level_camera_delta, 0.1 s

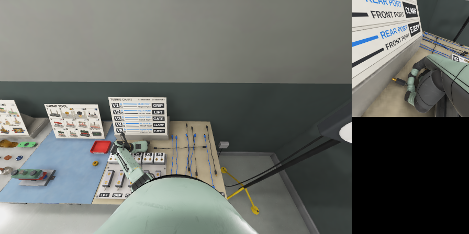R -264 906 474, -6 93 37, 99 0 14, 0, tips 23 49 128, 29 61 128, 8 54 75, -14 52 67. Base. Head 0 49. Camera 903, 0 75 66, 100 0 0

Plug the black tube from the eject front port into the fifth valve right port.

R500498499500500500500t503517489i500487491m500500500r500500500 B500500500
